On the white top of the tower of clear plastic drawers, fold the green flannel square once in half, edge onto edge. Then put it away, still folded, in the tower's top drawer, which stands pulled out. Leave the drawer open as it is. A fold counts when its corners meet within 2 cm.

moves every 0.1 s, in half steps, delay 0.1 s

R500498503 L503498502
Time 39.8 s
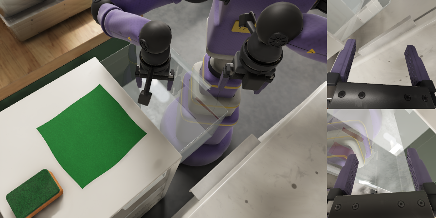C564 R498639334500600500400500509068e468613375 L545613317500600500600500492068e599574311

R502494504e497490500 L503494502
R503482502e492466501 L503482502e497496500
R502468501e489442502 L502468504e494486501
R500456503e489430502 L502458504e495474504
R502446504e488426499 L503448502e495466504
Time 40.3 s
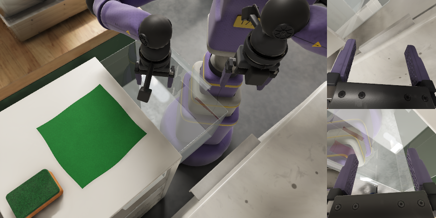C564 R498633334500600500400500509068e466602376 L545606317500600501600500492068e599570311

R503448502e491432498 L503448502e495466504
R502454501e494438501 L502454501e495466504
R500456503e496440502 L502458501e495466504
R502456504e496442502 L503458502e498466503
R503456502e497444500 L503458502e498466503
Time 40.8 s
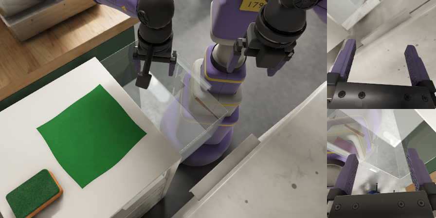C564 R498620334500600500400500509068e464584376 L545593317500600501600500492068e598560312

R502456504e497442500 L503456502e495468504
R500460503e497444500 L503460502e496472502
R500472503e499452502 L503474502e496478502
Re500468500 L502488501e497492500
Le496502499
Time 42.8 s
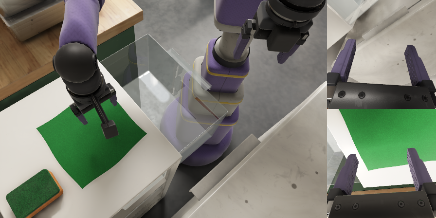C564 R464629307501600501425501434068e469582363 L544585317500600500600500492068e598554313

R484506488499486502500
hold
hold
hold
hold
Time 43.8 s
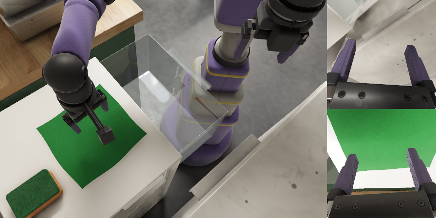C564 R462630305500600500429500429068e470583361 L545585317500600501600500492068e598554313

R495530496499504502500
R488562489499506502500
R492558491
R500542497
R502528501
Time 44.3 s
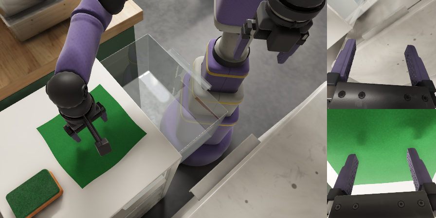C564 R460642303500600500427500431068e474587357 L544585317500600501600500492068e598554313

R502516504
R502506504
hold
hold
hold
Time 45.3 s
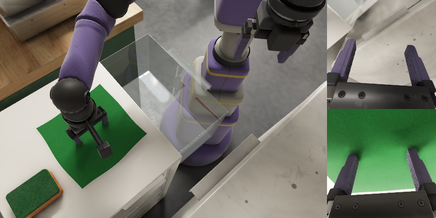C564 R460645303500600500427500431068e475588357 L545585317500600501600500492068e598554313

R505502504498500499490
R505500504500500500490
hold
R503500502500502500490
R503500502500502500490
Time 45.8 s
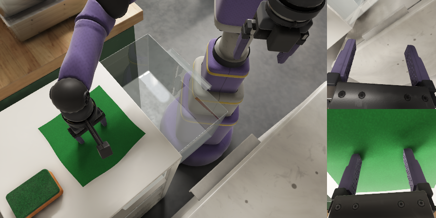C564 R460645302500600500427500432048e475588357 L544585317500600501600500492068e598554313

R504500505500500500490
R504500505500498500490
R503500502500498500490
R503500502500500500490
R505500504500500500490
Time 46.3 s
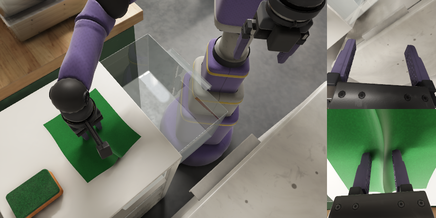C564 R460645302500600500427500431028e475588357 L545585317500600501600500492068e598554313

R505500504500500500490
R504500505500500500491
R504500505500500500491
R503502502500500500495
R503502502500500500495
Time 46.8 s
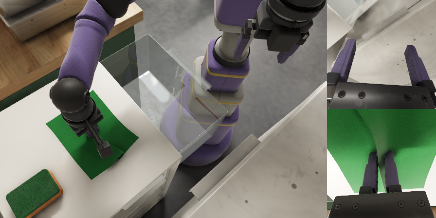C564 R460645302500600500427500431002e475588357 L545585317500600501600500492068e598554313

hold
hold
hold
hold
R504486505
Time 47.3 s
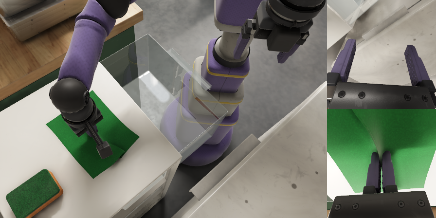C564 R460645303500600500427500431002e475588357 L545585317500600501600500492068e598554313

R504468505
R505448504499502502500
R508436506499504502500
R508432509498506503500
R508436509496506505500
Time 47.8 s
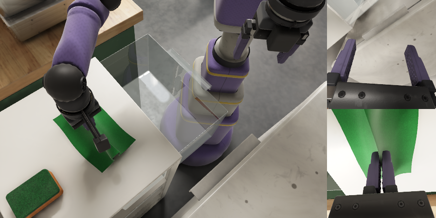C564 R461631303498600499426498433002e471583360 L545585317500600501600500492068e598554313

R508450506492506507500
R510468507491504508500
R519494517495502506500
R529514527496500505500
R539522535
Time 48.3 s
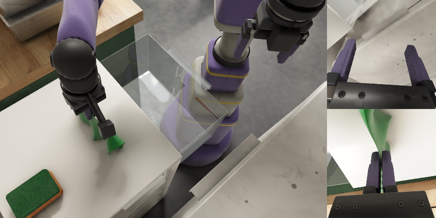C564 R465626307492599493424489436002e467581367 L544585317500600501600500492068e598554313

R544522538
R545520540
R546520538
R545522537
R541524536
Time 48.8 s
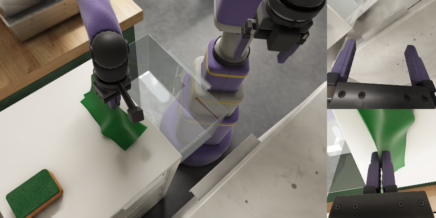C564 R477632316491599493424489436002e466579374 L545585317500600501600500492068e598554313

R534526531498500503500
R529528527494500508500
R526526522490500513500
R521522519484500518500
R513518513473500532500
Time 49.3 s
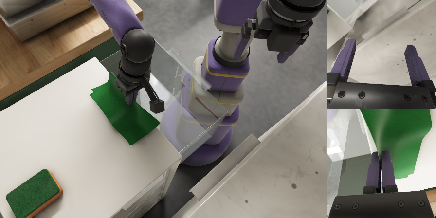C564 R484640323482597484426476437002e466581378 L545585317500600501600500492068e598554313

R508514509462500546500
R506510505452500556500
R503504502447500563500
R503500502448500561500
R503500502453500555500
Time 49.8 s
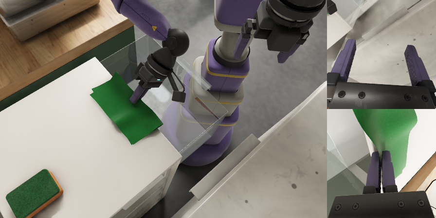C564 R485643324439561448454420461002e475596384 L545585317500600501600500492068e598554313

R503498502472500534500
R503498502490500513500
hold
hold
hold
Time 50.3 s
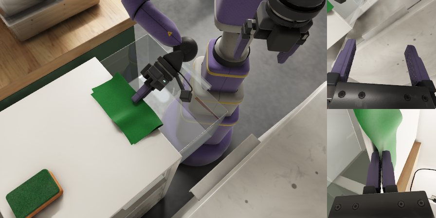C564 R485643324431544442466410472002e479600386 L544585317500600501600500492068e598554313

R503500502500500500518
R503502502500500500538
R503504502
R505504504500500500540
R505504504500500500530
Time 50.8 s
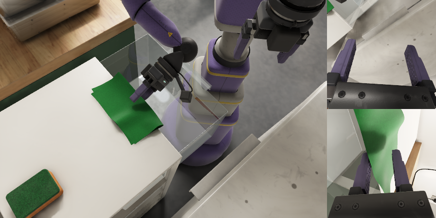C564 R486644324431544442466410472043e480601386 L545585317500600501600500492068e598554313

hold
hold
hold
R499500502500500500487
R498500499500500500471
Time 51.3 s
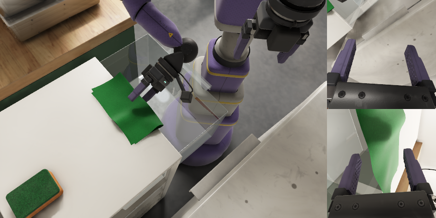C564 R485644324431544442466410472058e480601386 L545585317500600501600500492068e598554313

hold
R503498502499500502466
R504498505
R505498506500500500482
hold
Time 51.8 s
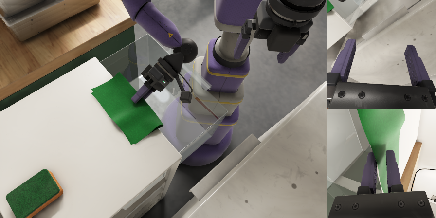C564 R486644324431543442467410472002e480601386 L545585317500600501600500492068e598554313

R505498504
hold
hold
hold
R502496501521500476500
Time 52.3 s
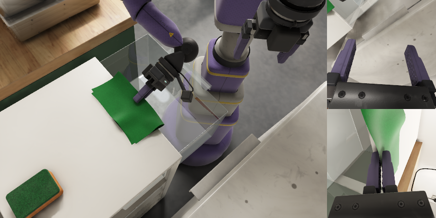C564 R486644325431544442466410472002e480601386 L545585317500600501600500492068e598554313

R500492503543500450500
R502488501552500439500
R505480504554500436500e447422467
R508464506553500437500
R510450507546500442500
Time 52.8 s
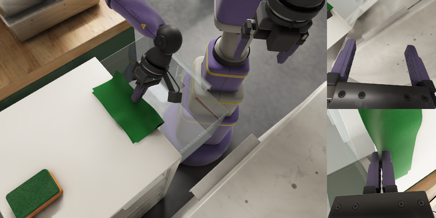C564 R486640325469592475430460441002e467583380 L544585317500600501600500492068e598554313

R514442508534500455500
R517442511524500468500
R525456519516500479500
R529470525511500486500
R520484520508500493500
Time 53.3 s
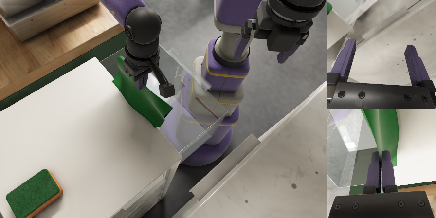C564 R491627329496600496424495435002e463572378 L545585317500600501600500492068e598554313

R508494509
hold
hold
hold
hold
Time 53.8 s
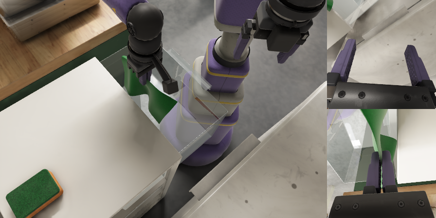C564 R492627330497600498424496435002e463573378 L544585317500600501600500492068e598554313

hold
hold
hold
hold
hold
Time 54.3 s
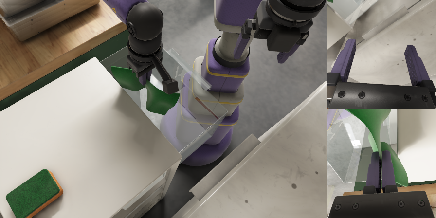C564 R492627330497600498424496435002e463572378 L545585317500600501600500492068e598554313

hold
hold
hold
hold
hold
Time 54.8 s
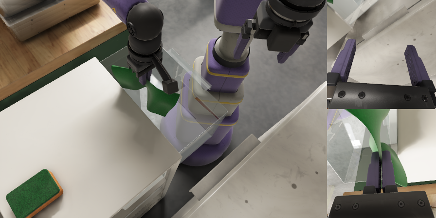C564 R492627330497600498424496435002e463572378 L545585317500600501600500492068e598554313

hold
hold
hold
hold
hold
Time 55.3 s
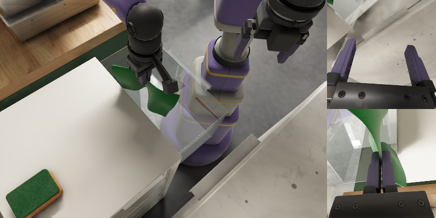C564 R492627330497600498424496435002e463572378 L545585317500600501600500492068e598554313

hold
hold
hold
hold
hold
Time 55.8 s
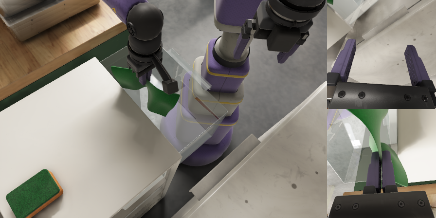C564 R492627330497600498424496435002e463572378 L545585317500600501600500492068e598554313

hold
hold
hold
hold
hold
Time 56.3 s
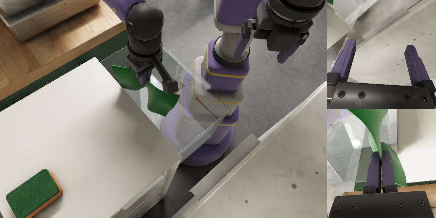C564 R492627330497600498424496435002e463572378 L545585317500600501600500492068e598554313

hold
hold
hold
hold
R525516514502506497500
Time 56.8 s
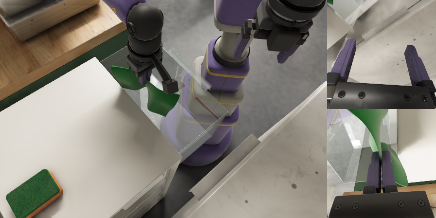C564 R492627330497600498424496435002e463572378 L545585317500600501600500492068e598554313

R545536524505514494500
R548558519502526494500
R544574508500540497500
R539582495501556498500
R533584483501568498500
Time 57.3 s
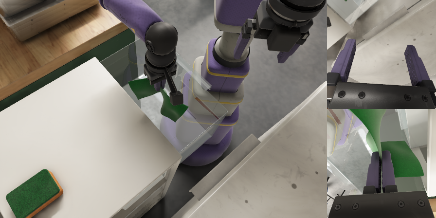C564 R504644332501600501407501463002e471591377 L545585317500600501600500492068e598554313

R527582475500578497500
R523578470498584496500
R519570469496586495500
R515562471496586495500
R512556474497580498500
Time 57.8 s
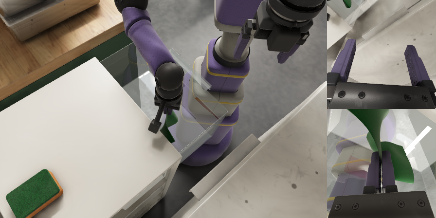C564 R510666324505600498408505540002e487607376 L545585317500600501600500492068e598554313

R510550480497572498500
R506542489495556496500
R500534497494538498500
R488528509496520499500
R479524524
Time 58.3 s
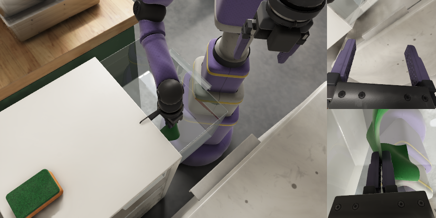C564 R510678322506600493435509576002e495613377 L545585317500600501600500492068e598554313

R472520537500502500500
R466518542
R464518543
R465520546497500498500
R465522546
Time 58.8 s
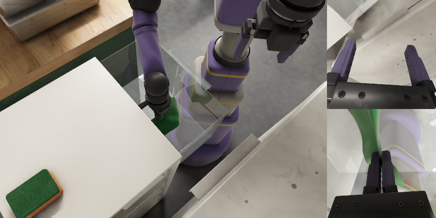C564 R500684333507599492436511576002e490610385 L545585317500600501600500492068e598554313

R466524545496500499500
R468528541494500495500
R472530537490500493500
R476530532487500490500
R481530528487500487500
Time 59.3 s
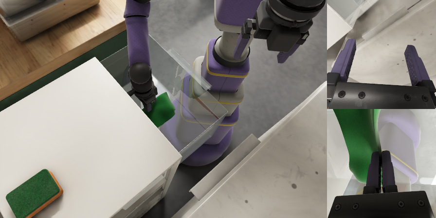C564 R492692343513598485436520575002e488607391 L545585317500600501600500492068e598554313

R489526522487500487500
R490518513487500490500
R495508506492500497500
hold
R502498501
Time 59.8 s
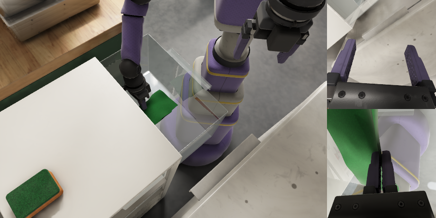C564 R489697346519595476438531572002e488607391 L545585317500600501600500492068e598554313

hold
R502498501498500499500
hold
hold
R504484501506500505500
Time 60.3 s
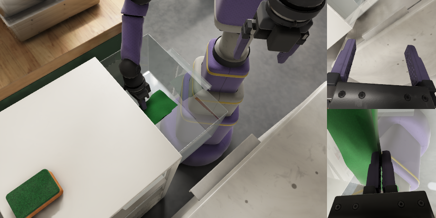C564 R489697346520595476438531572002e488608391 L545585317500600501600500492068e598554313

R506468499513500510500
R508452496517500513500
R510438493518500516500
R510430490518500516500
R510428490518502516500
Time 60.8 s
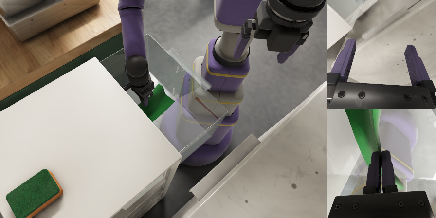C564 R491683344507599491435512576002e483602394 L545585317500600501600500492068e598554313

R511430488515502514500
R513436490511500508500
R512450491
R509464492504500501500
R505480496502500501500
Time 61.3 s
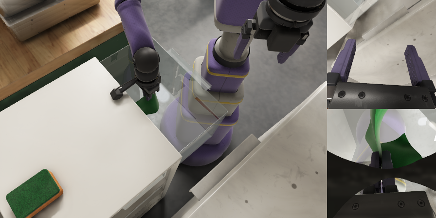C564 R493668341500600500436500577002e479599392 L545585317500600501600500492068e598554313

hold
hold
hold
hold
hold
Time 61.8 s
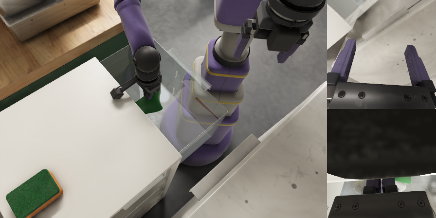C564 R493667341500600499435500576002e479599392 L545585317500600501600500492068e598554313

hold
hold
hold
hold
hold
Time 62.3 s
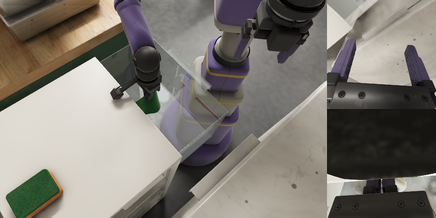C564 R493667341500600499435500576002e479599392 L545585317500600501600500492068e598554313

hold
hold
hold
hold
hold
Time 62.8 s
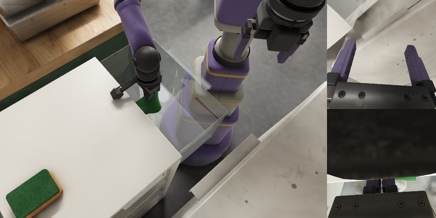C564 R493667341500600499435500576002e479599392 L545585317500600501600500492068e598554313

hold
hold
hold
hold
hold
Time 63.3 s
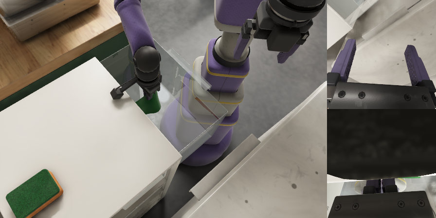C564 R493667341500600499435500576002e479599392 L545585317500600501600500492068e598554313

hold
hold
hold
hold
hold
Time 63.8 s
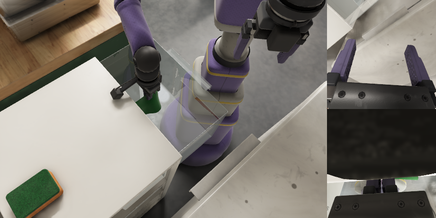C564 R493667341500600499435500576002e479599392 L545585317500600501600500492068e598554313

hold
hold
hold
hold
hold
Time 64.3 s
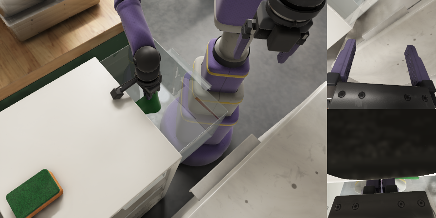C564 R493667341500600499435500576002e479599392 L545585317500600501600500492068e598554313

hold
hold
R491498516
R476498532
R464502548
